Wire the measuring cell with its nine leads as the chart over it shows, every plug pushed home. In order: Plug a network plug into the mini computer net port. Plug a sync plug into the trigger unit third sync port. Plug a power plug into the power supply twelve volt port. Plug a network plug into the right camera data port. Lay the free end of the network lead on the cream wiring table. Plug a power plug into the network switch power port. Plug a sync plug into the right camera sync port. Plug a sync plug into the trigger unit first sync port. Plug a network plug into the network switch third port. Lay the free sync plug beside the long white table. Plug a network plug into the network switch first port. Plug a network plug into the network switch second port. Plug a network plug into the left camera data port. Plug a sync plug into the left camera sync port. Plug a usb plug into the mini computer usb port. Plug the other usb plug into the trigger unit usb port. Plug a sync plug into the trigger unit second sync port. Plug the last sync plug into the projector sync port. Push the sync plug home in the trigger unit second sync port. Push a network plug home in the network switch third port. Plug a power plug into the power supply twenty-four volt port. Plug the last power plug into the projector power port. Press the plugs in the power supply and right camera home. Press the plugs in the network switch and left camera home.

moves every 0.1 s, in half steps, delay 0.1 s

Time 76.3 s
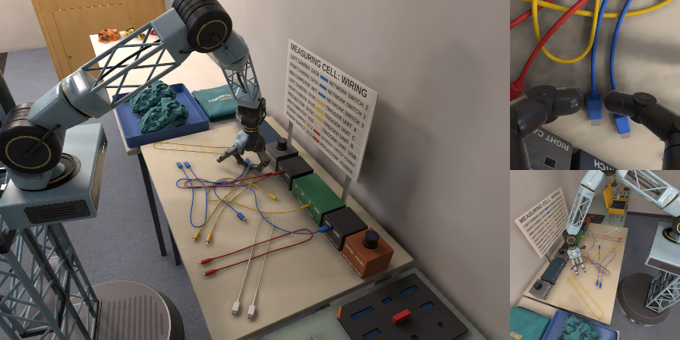C539 R498726535497600501410497544018t500477658i530625657m500518660r470624657e470565469

R501514498t500501499i500499501m500497499
R499506497i500500501m500499500
R498502499t500500499
Rt500503498i500496503m500496498r500498502
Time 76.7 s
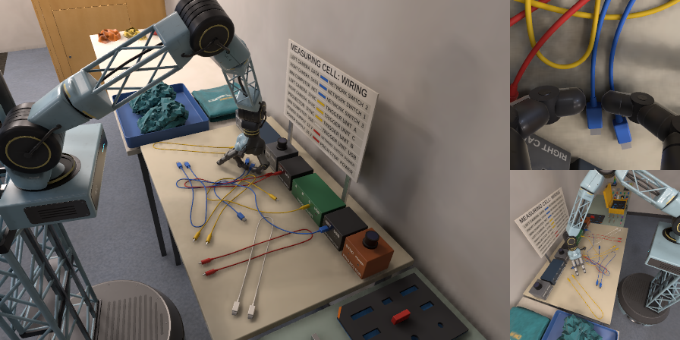C539 R498729535497600501410496544014t500479657i530625657m500516659r470624657e471567470

Rt500503501i500499500m500499501r500500499
Rt500505501m500496501
Rt500504501i500505495m500497501
Rt500504500m500496500
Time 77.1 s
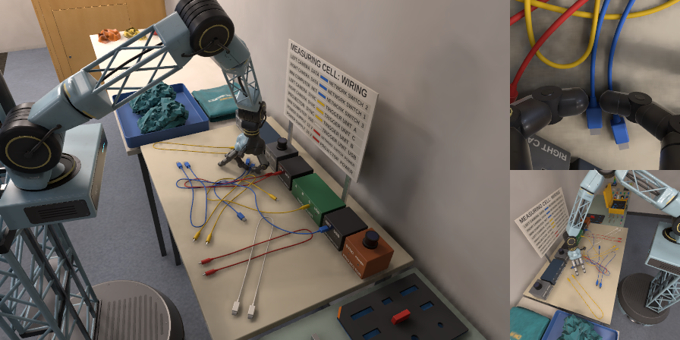C539 R498729535497600502410496544008t500482658i530619662m500514660r470621661e471567470

Rt500504500m500495500
Rt500504500
Rt500504500m500496501
R500496500t500504500m500499500
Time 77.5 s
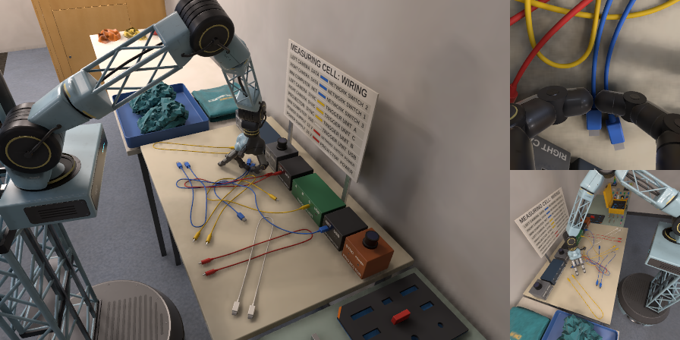C539 R498729535497600502410496544000t500486658i530619662m500510660r470619662e471567470

R500492500t500501499m500497499r500505496
R500484500t500503498i500503497m500494497r500503498
R500478500i500501499m500493496r500500499
R500470500t500504497i500499501m500493496r500497503
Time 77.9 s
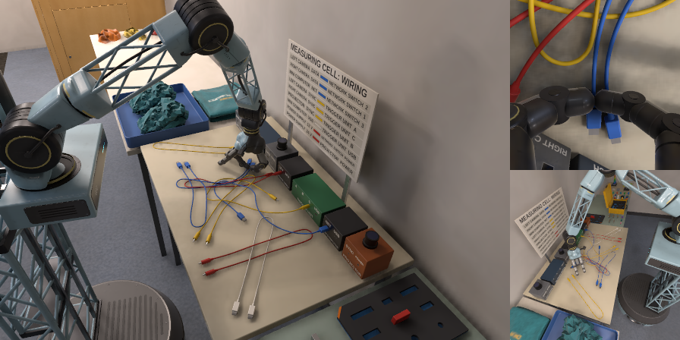C539 R498727535497600502410497544000t500487658i530618663m500509660r470621660e471566470

R500470500i500498501m500492496r500494505
R500478500t500505497i500498501m500492495r500492506
R500492500i500497502m500491495r500492506
Rt500506497i500492505r500494504
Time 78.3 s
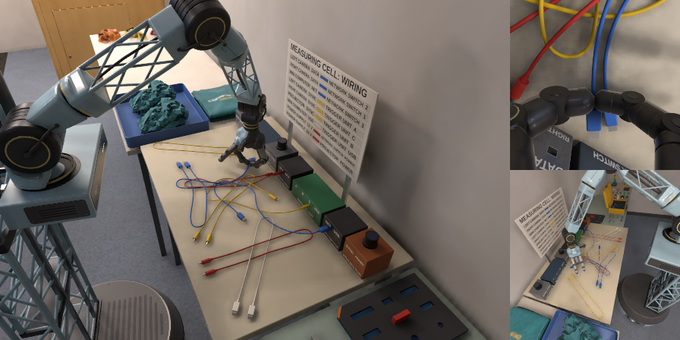C539 R498722535497600502410497544000t500487658i530614665m500508660r470614666e469562468

Ri500492505m500490494r500493505
Rt500507496i500492505m500489493r500493505
R500498500i500492505r500493504
R500494500500506500500i500492505m500488493r500497502
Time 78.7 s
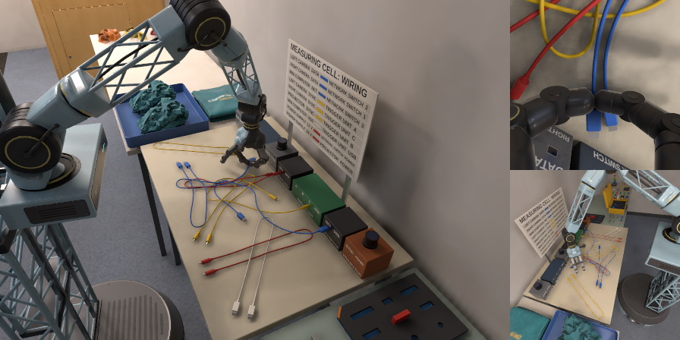C539 R498722535497600501410497544000t500488658i530606670m500508660r470607671e469563468

R498486499499516502500
R489480503497538503500i500496502r500497501
R484478505496558505500r500499501
R498490514496568507500i500498500r500499500
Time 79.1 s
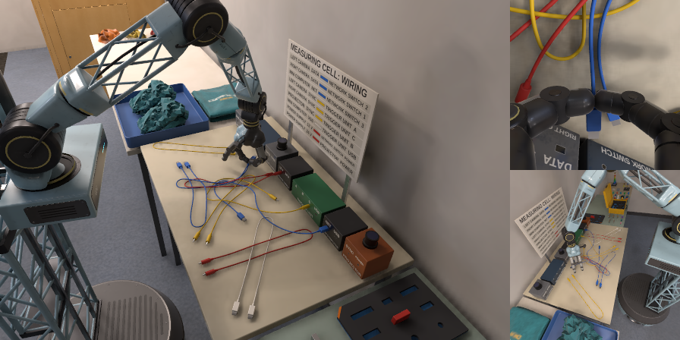C539 R497719535496600501420496560000t500488658i530599675m500508660r470603673e468560469

R517506518495570509500i500498501r500498501
R529512520495558509500i500497501r500501499
R527510515498540506500i500497501r500498501
R518504510499520502500
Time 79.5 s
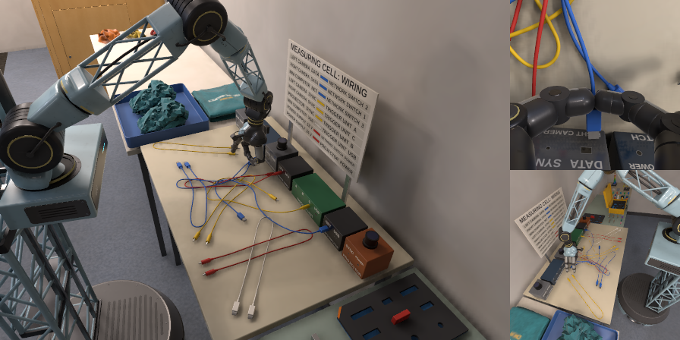C539 R500720538490600501454495588000t500488658i530596676m500508660r470602673e467562474

R511504504500508500500
R506502502
hold
hold
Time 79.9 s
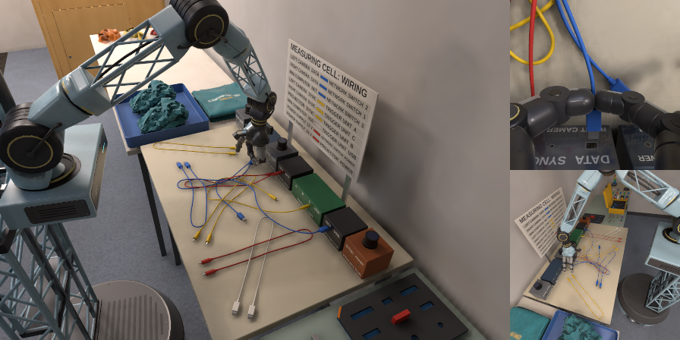C539 R502720539490600501459495591000t500488658i530594676m500508660r470601674e467564475

hold
R508498502502500501500
R514496502504502501500
R514498502
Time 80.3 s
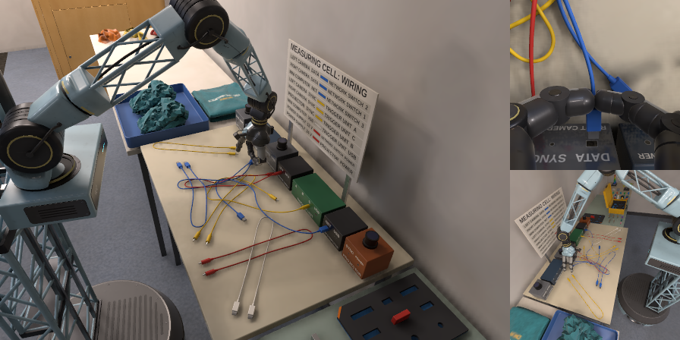C539 R503720540490599502459494591000t500488658i530594676m500508660r470601674e468564474

R508500502502500501500
R503502505
R505504504
R506502502500498500500
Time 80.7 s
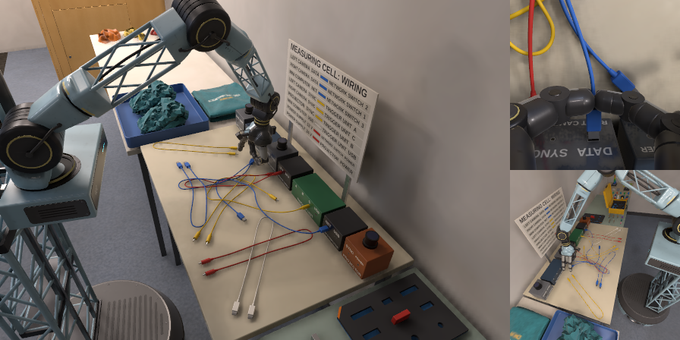C539 R504720540490599503460493591000t500488658i530594676m500508660r470601674e469565473

R506500502500496500500
R505498504500494500500
R505496504500494500500
hold
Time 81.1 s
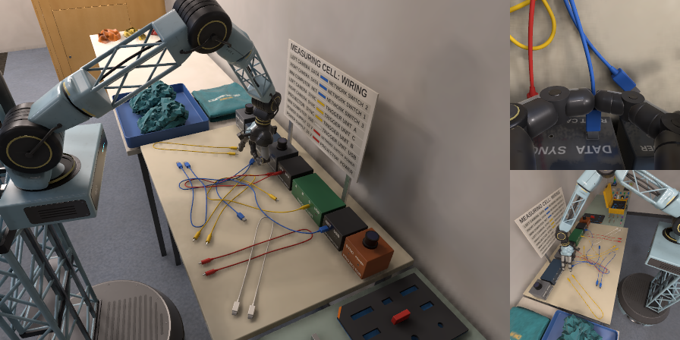C539 R505720541489599503457493590000t500488658i530594676m500508660r470601674e469567473

R503498503
hold
hold
R505498504500496500500
